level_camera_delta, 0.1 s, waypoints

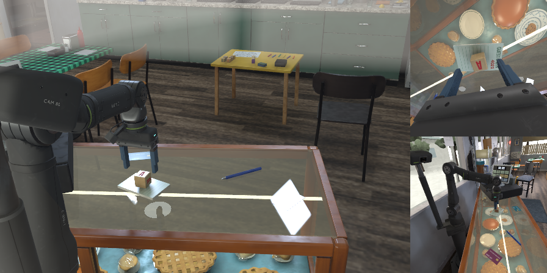R -209 601 1045, 1 100 0, -94 1 35, 82. Camera 676, -2 44 90, 100 3 0

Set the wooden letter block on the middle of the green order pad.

R499481496500500500506
